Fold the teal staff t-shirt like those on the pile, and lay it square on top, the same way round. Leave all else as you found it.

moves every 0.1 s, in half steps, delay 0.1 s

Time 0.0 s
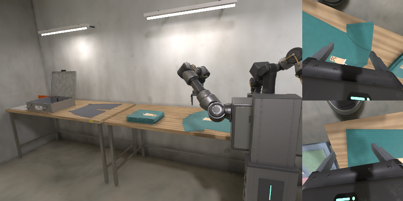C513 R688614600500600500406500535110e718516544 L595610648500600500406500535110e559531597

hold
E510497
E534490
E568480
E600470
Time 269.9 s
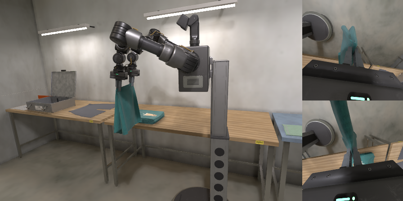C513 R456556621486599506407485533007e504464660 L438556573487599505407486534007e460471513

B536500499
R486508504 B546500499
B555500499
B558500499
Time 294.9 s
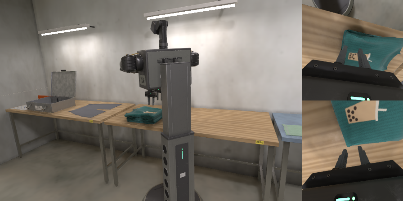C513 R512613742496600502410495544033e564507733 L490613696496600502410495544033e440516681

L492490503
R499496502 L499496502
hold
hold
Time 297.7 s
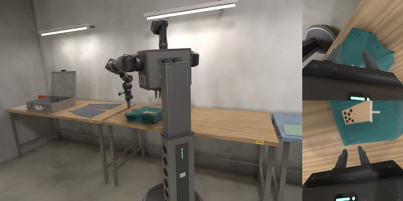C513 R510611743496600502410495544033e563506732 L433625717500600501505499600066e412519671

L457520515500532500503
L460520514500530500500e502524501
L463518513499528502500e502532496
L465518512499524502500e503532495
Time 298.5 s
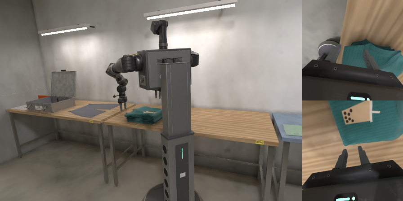C513 R510611743496600502410495544033e563507732 L419632722500600500541500591069e414528671

L495502502
hold
hold
hold
L512500493
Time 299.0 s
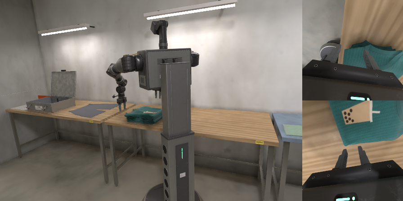C513 R510611743496600502410495544033e563507732 L418633723500600500543500590069e414528671

L524500487
L535502481
L539506479
L542510478
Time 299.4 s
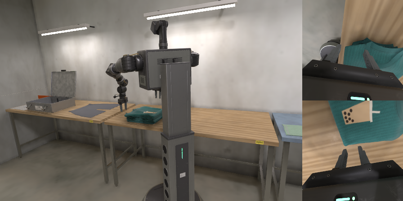C513 R510611743496600502410495544033e563507732 L423633720500600500543500590069e413527670

L537514478
L533516482
L527520484
L523520489
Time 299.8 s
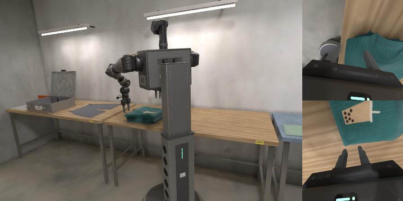C513 R510611743496600502410495544033e563507732 L430636716500600500543500590069e413529670

L515516492
L506508496
hold
hold
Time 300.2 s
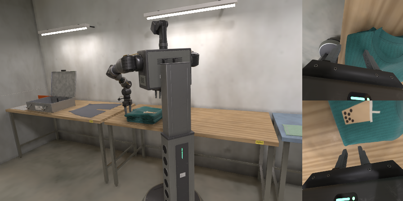C513 R510611743496600502410495544033e563507732 L432639715500600500543500590069e414531670

L501502498
L501504498
L500508500498502499500
L498510499
L500510500
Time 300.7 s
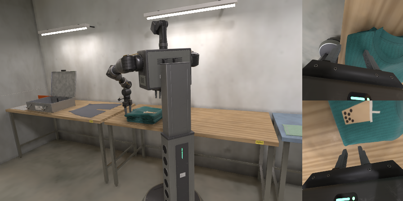C513 R510611743496600502410495544033e563507732 L432640715500600500544500590069e414532670

L500510500
L500510500
L500510500
L500510500
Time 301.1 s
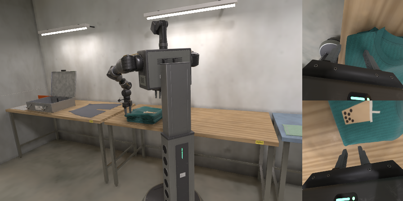C513 R510611743496600502410495544033e563507732 L432642715500600499544500590069e415534670

L500510500
L501510498
L500510500
L500510500
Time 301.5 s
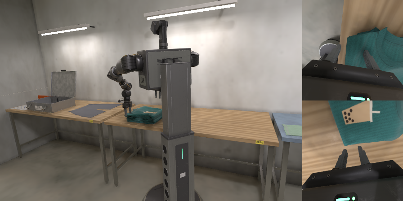C513 R510611743496600502410495544033e563507732 L432644715500600499544500590069e416535670

L500510500
L500510500
L500510500
L500498500
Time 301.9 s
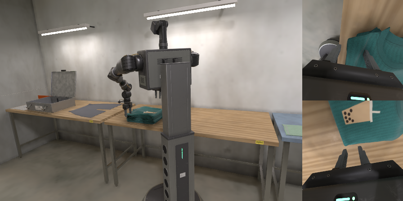C513 R510611743496600502410495544033e563507732 L432646715500600500544500590068e417536670

hold
hold
hold
hold
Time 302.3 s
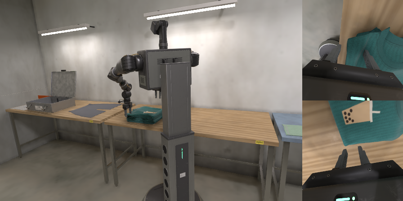C513 R510611743496600502410495544033e563507732 L432645715500600500544500590069e416536670

hold
L502500501500500500495
L503500504500500500490
L504502506
L502502505500500500495
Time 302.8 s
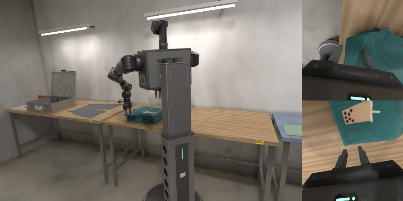C513 R510611743496600502410495544033e563507732 L433645715500600500544500590059e417536670

L502500505
L503500504500500500496
L503500504
L502502505499500502494
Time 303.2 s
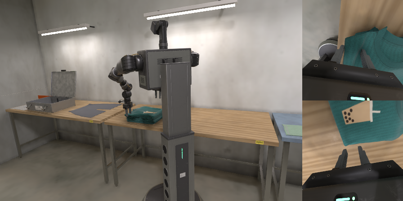C513 R510611743496600502410495544033e563507732 L433645716501600500544500590050e418536671

L504500506
L504500506500500500495
L502500505
L502502505500500500495
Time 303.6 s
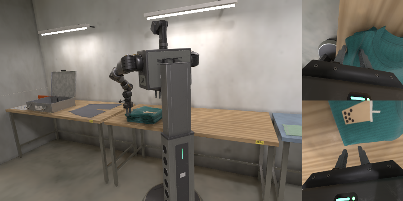C513 R510611743496600502410495544033e563507732 L434645718500600500544500590039e420537671

L502502505
L502500505500500500495
L502500505
L503500504
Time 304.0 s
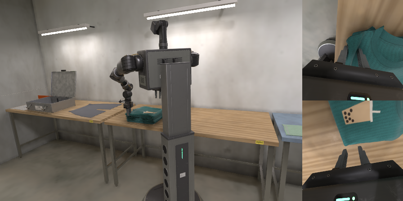C513 R510611743496600502410495544033e563507732 L434645719500600500544500590029e421537672

hold
L502500501
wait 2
L501500503500500500496
L503500504500500500493
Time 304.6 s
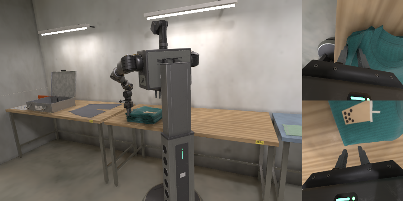C513 R510611743496600502410495544033e563507732 L434645719500600500544500590029e422537672

L503500504500500500493
L501500503500500500494
L500500504
L502500505500500500492
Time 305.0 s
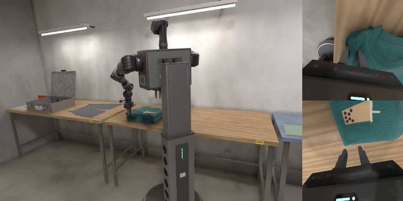C513 R510611743496600502410495544033e563507732 L435645720500600500544500590023e422537673

hold
L503500504500500500496
hold
L503500504500500500495
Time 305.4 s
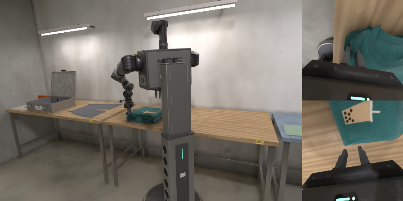C513 R510611743496600502410495544033e563507732 L435645721500600500544500590015e423537673

L503500504
L502500505500500500493
L501500503500500500494
L501502503500500500495
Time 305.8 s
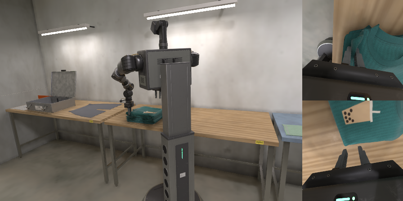C513 R510611743496600502410495544033e563507732 L436644721500600500544500590011e424537673

L499502502500500500495
L500502500500500500494
hold
hold
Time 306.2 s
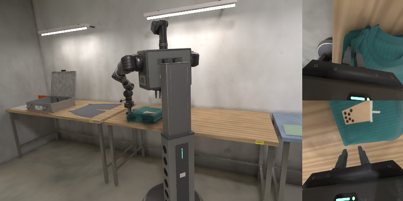C513 R510611743496600502410495544033e563507732 L436644721500600499544501590011e425537673

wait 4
L499502502507500499500
L499500502513498495500
L501498503519498493500
L501498503520500490500
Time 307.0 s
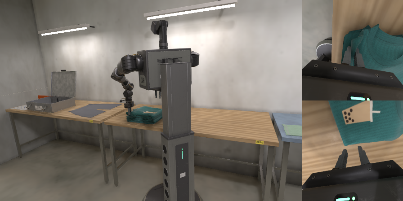C513 R510611743496600502410495544033e563507732 L436644721502600504543495590011e419537671

L501498503523500489500
L501496503527500486500
L500496500529500485500
L500494500529500485500
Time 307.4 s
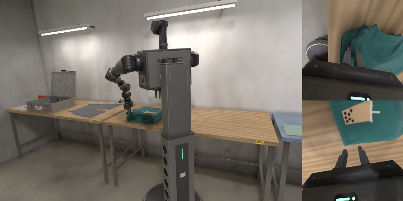C513 R510611743496600502410495544033e563507732 L436644722509598520543478588010e406537664

L500494500529500485500
L499494502532500484500
L500496500532500484500
L500494500532500484500
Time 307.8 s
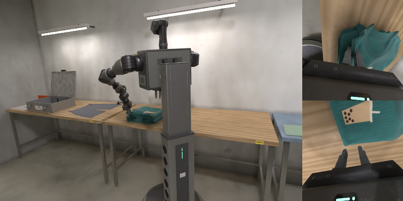C513 R510611743496600502410495544033e563507732 L436643722518590539539457581010e395540653

L500496500532500484500
L498498499532500484500
L499500497529500485500e476532453
L499498497527500486500
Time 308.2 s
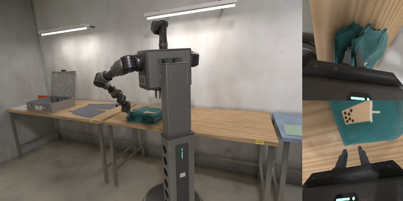C513 R510611743496600502410495544033e563507732 L436642722527578556534438571010e389546643

L501498498526500488500
L498500499523500489500
L500500500519500492500
L501500498515500492500
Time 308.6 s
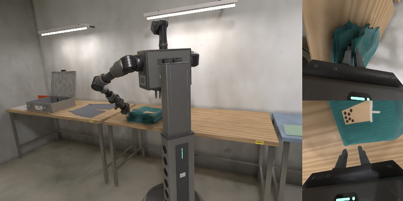C513 R510611743496600502410495544033e563507732 L435642722532566568529425560010e387552637

L500500500509500495500
hold
hold
hold
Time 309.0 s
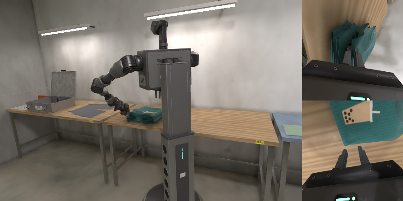C513 R510611743496600502410495544033e563507732 L435642721534562571527421556010e387554635

hold
L502496501502500501512
L503492504502500501513
L502490501
L498488495
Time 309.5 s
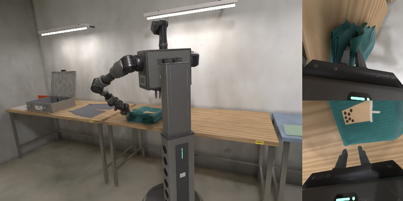C513 R510611743496600502410495544033e563507732 L436641722534561571527421555023e387553635

L493486486
L490482480
L488480474
L487478472
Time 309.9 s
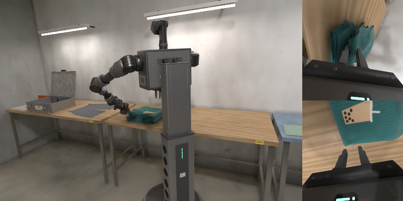C513 R510611743496600502410495544033e563507732 L434638719534561571527421555023e384551632

L485476471
L487474472
L490476475
L491478478
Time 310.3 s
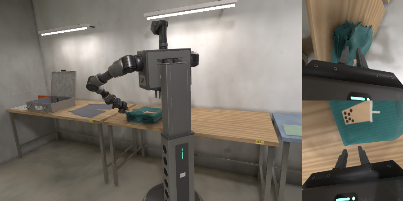C513 R510611743496600502410495544033e563507732 L432633714534561571527421555023e379547627

hold
L498494495
hold
hold
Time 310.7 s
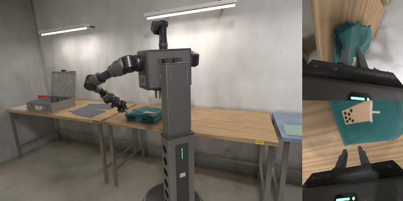C513 R510611743496600502410495544033e563507732 L431631711534561571527421555023e378546625

hold
hold
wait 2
B502500507
B505500520
